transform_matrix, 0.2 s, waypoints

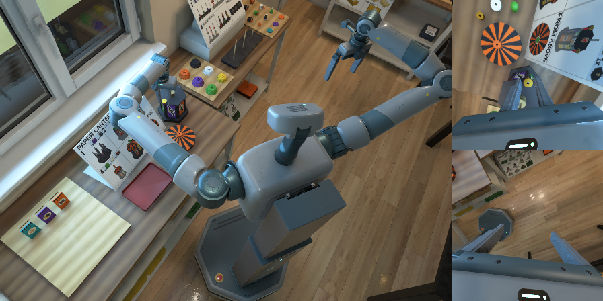R 360 -484 475, 0 0 -100, 0 -100 0, 128. L 717 198 162, 0 0 -100, 50 87 0, 34. Base. Camera -291 456 1490, 42 -28 -87, -41 -91 9
right matrix: 1.000 0.001 -0.002 0.360 0.001 -1.000 0.002 -0.484 -0.002 -0.002 -1.000 0.475; gripper: 0.128
left matrix: -0.866 0.500 -0.002 0.717 0.500 0.866 -0.004 0.198 0.000 -0.004 -1.000 0.162; gripper: 0.034
base: 0.000 0.000 0.000

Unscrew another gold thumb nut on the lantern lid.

right matrix: 1.000 0.001 -0.001 0.360 0.001 -1.000 0.001 -0.484 -0.001 -0.001 -1.000 0.475
left matrix: -0.893 0.449 -0.003 0.719 0.449 0.893 -0.002 0.198 0.002 -0.003 -1.000 0.162; gripper: 0.000
base: 0.000 0.000 -0.001
